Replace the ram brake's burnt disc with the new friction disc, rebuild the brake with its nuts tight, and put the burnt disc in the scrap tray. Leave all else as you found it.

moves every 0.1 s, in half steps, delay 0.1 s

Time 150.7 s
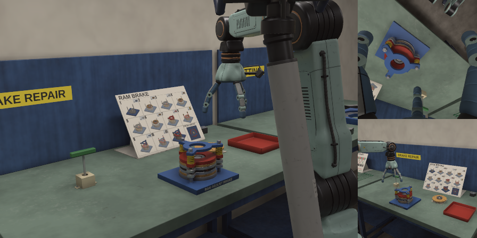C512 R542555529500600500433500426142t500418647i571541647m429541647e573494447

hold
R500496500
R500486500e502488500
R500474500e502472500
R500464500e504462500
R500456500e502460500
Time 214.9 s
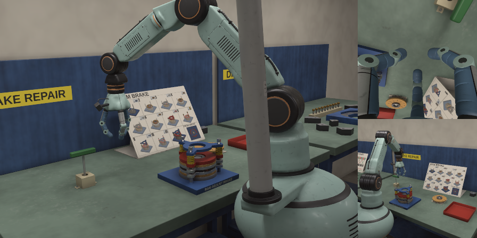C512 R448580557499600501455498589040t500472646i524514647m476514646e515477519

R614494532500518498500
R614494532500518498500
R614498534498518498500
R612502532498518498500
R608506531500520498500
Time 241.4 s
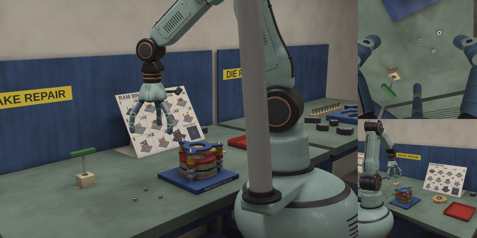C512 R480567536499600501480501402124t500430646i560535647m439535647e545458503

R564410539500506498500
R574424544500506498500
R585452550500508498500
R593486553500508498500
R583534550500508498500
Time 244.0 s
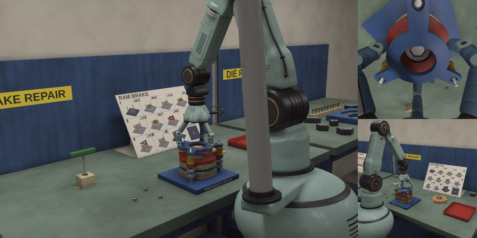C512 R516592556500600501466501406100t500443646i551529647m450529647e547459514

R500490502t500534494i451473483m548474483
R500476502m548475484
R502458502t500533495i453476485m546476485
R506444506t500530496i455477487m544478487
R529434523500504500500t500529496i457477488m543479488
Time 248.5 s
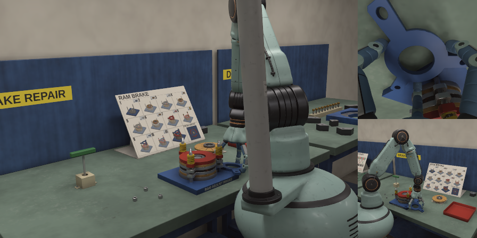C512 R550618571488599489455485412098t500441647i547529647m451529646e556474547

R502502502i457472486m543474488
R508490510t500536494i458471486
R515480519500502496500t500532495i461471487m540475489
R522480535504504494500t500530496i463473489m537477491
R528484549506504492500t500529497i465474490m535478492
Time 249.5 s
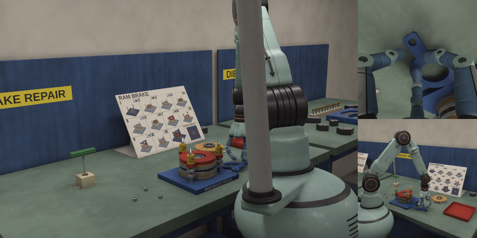C512 R561617588498600496449496414049t500462645i525514644m474515644e559476549

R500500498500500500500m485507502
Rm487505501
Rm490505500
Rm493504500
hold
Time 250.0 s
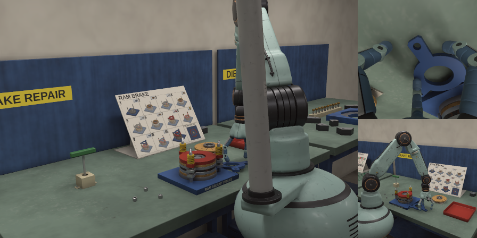C512 R561617589498600497449496414090t500447646i545526646m452527646e560477551

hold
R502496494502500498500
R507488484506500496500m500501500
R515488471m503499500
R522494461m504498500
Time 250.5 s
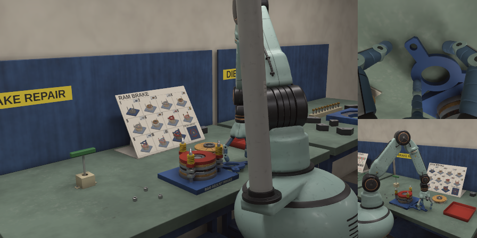C512 R562616587500600499449499414092t500447646i545526646m450528646e560475549

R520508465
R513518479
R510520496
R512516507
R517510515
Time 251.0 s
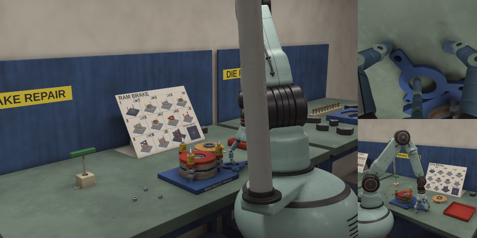C512 R566619581500600499449500414090t500447646i545526646m453527646e562475548

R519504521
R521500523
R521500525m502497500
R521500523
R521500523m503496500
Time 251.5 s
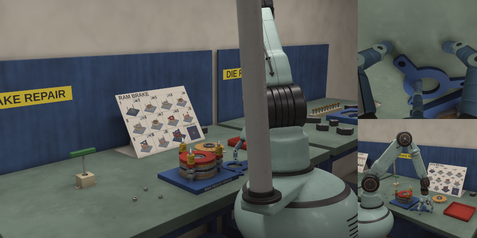C512 R572620586500600499449499414091t500447646i545526646m453529646e565477551

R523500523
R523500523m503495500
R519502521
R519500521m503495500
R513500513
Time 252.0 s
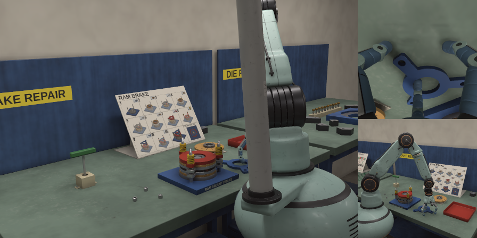C512 R578620592500600499449499414090t500447646i545526646m454528646e568479554

Rm502495500
hold
Rm501496500
Rt500498500i502501500m500497501
R502500502t500486500i512507500m488504501
Rt500474500i522513500m474512500
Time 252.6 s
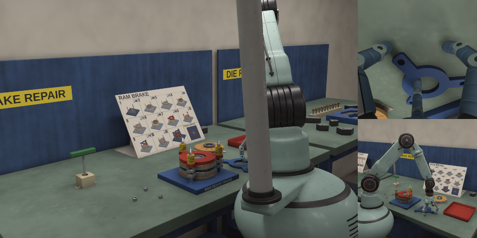C512 R579620593500600499449500414090t500447646i546526646m454526646e569480554

R500500500t500477501i522513500m471516497
Rm484511498
Rt500493499m497504499
hold
Rt500499499
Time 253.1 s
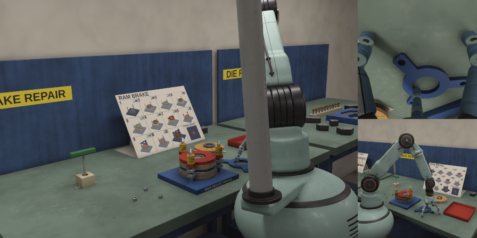C512 R579620594500600499449500414142t500419647i571541646m427541646e569480554

Rm501500500
hold
hold
R500486500
R500464500
R494436496
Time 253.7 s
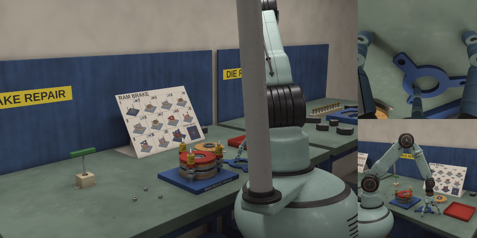C512 R579619594500600499449500414142t500419646i571541646m429540647e569479554

R486410491500498500500
R469398480
R450398468
R432410457500498500500
R417424448
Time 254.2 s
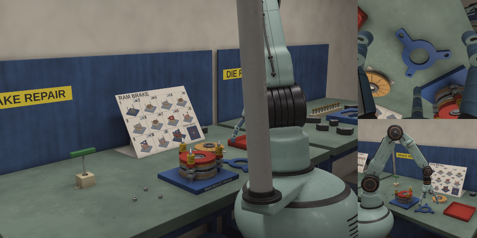C512 R572595590500600500450500414142t500418646i571541646m429541647e565465534

R407442441498498500500
R403456439
R399470437498498502500
R395480435498498502500
R392490433498498502500
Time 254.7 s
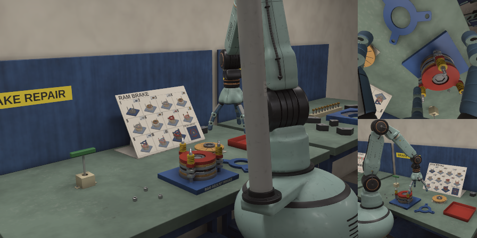C512 R547580574501600501451501413142t500418646i571541646m429541647e558457512

R390500431498498502500
R399518437498498502500
R407538443498496502500
R438558461
R473574483
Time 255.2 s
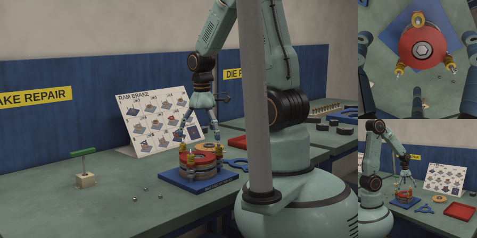C512 R519582557501600501454502411142t500418646i571541646m429541647e553456508

R494576496
R498568500
R500554500
R500538500
R500522500
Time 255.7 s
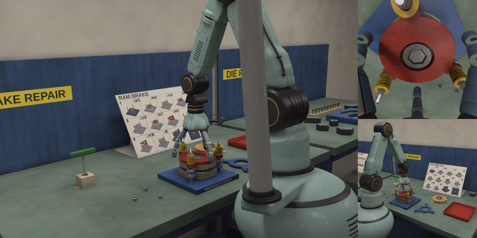C512 R515600555501600500454500411142t500418646i571541646m429541647e542463520

hold
hold
Rt500502500i498499500m502499500
Rt500513500i489494500m511494500
hold
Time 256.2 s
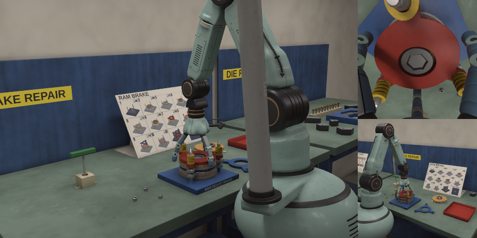C512 R515603555500600500454500411142t500419646i570541647m430540647e541464522

Rt500510500i491495500m509495500
Rt500506503i489494503m510495503
Rt500522504i469481503m530483503
Rt500538501i450471496m549472496
R500488500t500540500i449470494m550471494
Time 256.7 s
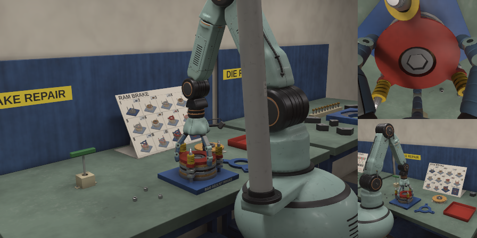C512 R515603555500600500454500411126t500428648i561536647m440535648e541464522

R500472500
R500452500
R500428500
R502418500500502500500
R502416500500504500500
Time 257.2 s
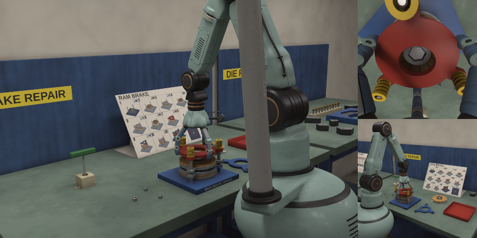C512 R515594555500600500454500411124t500429648i561535648m440534648e546460515

R519422515498526500500
R546428536498556500500
R569444551500570500500
R577458558500566498500
R583472564500564498500
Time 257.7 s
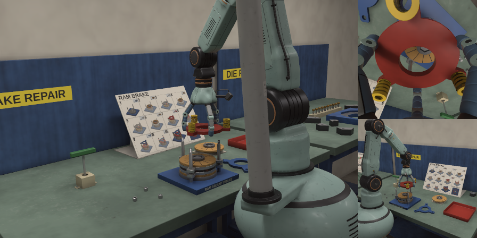C512 R524576562499600500426499433124t500429648i560535648m440534648e557455505

R585486566502562498500i450469493
R585506564502560498500
R581524562500560498500
R575544556500560498500
R565562551502558498500
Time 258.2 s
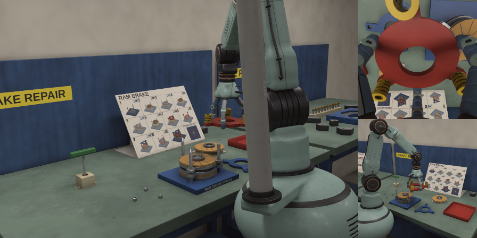C512 R547576578499600499401499485124t500429648i561535648m440534648e559457513

R552578539502554498500
R539588528502552498500
R527594519502550498500
R517596511500546498500
R508586506500538498500
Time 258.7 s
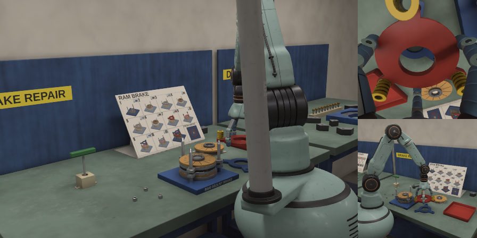C512 R560600588499600499406500535124t500429648i561535648m440534648e560467536

R504568502502526500500
R502544500502514500500i449470493m550471493
R500528498
R500512498
hold
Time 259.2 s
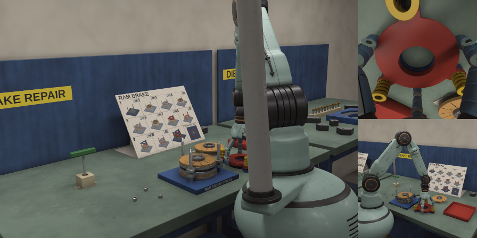C512 R562618589500600499416500555124t500429648i561535648m440534648e559477551

hold
R500502498t500535501i454473496m546474496
Rt500516502i479488502m521488502
Rt500499500i501500500m499500500
Rt500497500i502501500m498501500
Rt500496500i504502500m497502500
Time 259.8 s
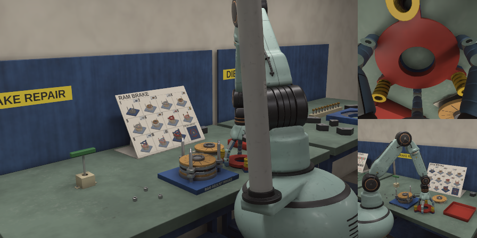C512 R562619589500600500416500554128t500427648i562536647m438536648e559477551

Rt500492500i508504500m493504500
Rt500492499m493504500
Rm495503499
hold
hold
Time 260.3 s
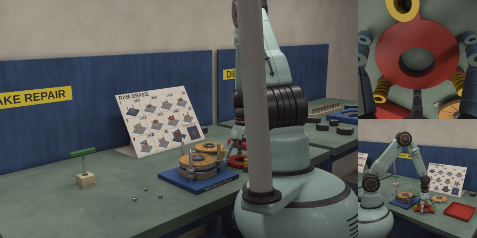C512 R562619589500600499416500554142t500418647i570541647m430540647e559477551

hold
R500486500
R500468500
R500448500i501500499
R498432500
R496414496
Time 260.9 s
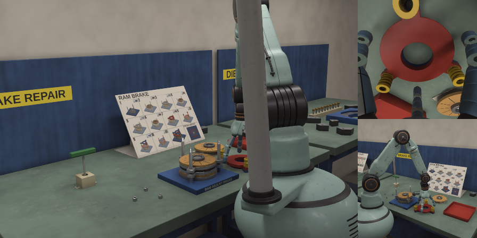C512 R562612589500600499416500554142t500417647i570541647m430541647e560473546

R490398493
R475394481
R458398470
R440414455500502500500
R425436444
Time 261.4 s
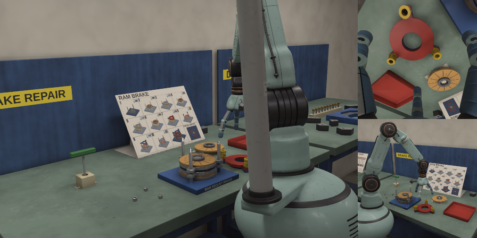C512 R556586585500600500416500555142t500417647i571541646m430541647e559460524

R415458436
R408476433
R406494429
R406508429
R410528432
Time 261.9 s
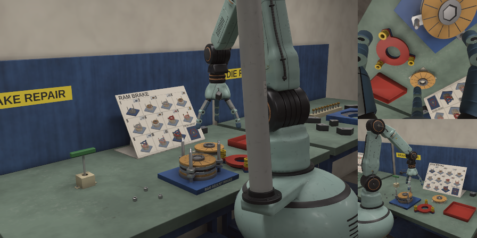C512 R533575568501600501417500555142t500417647i571541646m430541647e558455506

R419548440
R444566459
R475576481
R494576496
R500566500
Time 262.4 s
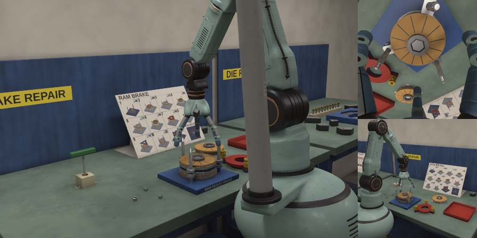C512 R515589555500600500417500555142t500418647i571541646m430541647e549458512

R500560498
R500558498
R500546500
R500534500
R500520500
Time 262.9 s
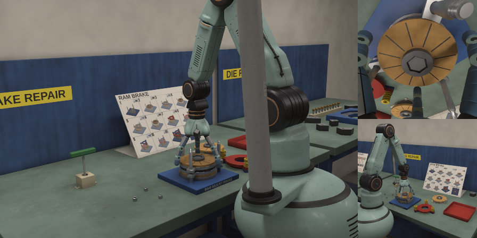C512 R515605555500600500417500555142t500418647i571541646m430541647e540465523

R500506500
hold
hold
Rt500503500i497499500m502499500
Rt500512500i489494500m510494500
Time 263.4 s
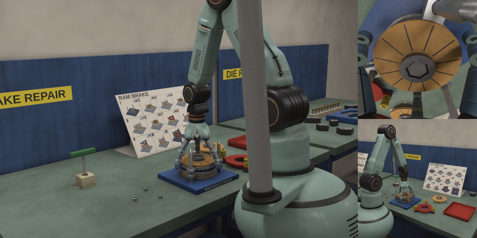C512 R515608555500600500417500555142t500418647i571541646m430541647e538466525

Ri489494500m510494500
Rt500510500i491495500m509495500
Rt500504501i498499501m502499501
Rt500513503i477487503m523487503
Rt500529503i457475498m543475499
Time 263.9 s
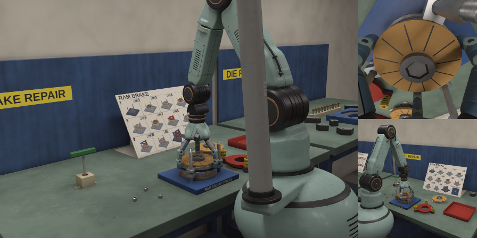C512 R516608555500600500417500555129t500428647i562536647m437537647e538466525

Rt500539501i447469492m554469493
Rt500539500i448471492
R500486498500502500500i448471492
R500464498
R500438500
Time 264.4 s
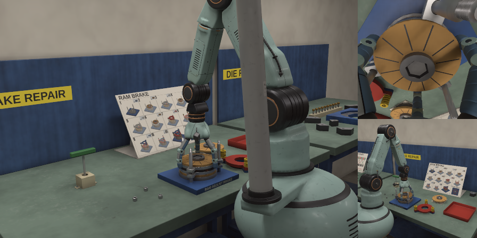C512 R515606555500600499417500555125t500429648i560534647m439536647e539466524

R500410498
R500400498
R500400498
R481410483
R454422462
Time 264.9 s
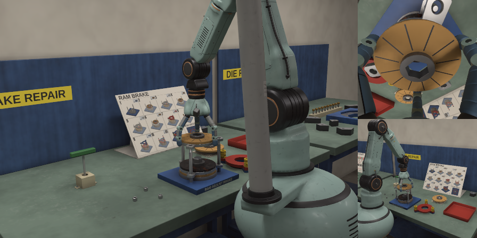C512 R515584555499600500417500556125t500429648i560534647m439535647e551457510

R435440443
R425456436
R421474434
R420488432
R420506432
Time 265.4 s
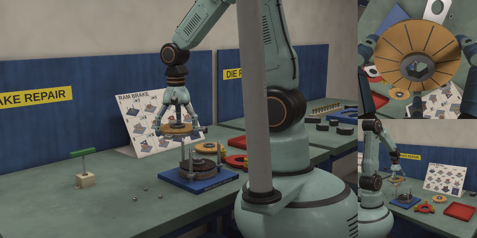C512 R496573539500600500417500556125t500429648i560534647m439535647e553455501

R423522434
R429544440
R439562447
R452576458
R464586470
